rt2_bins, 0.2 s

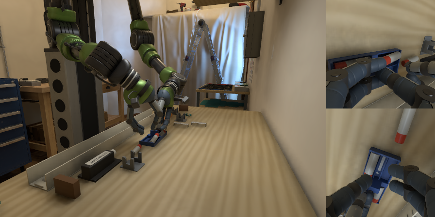R 394 -260 57, 9 23 -97, -91 -37 -18, 20, tips 0 -19 145, 12 18 147, -12 18 147. L 412 -203 43, -1 -63 -78, -1 -78 63, 0, tips 0 2 142, 12 -2 144, -12 1 143. Base. Camera 632 -768 246, -33 92 -22, 94 34 0

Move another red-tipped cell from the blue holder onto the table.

0 132 130 126 120 142 105 214 128 128 128 128 128 128 128 128 128 128 128 128 128 128 128 255 128 134 132 128 123 131 128 124 131 128 128 128
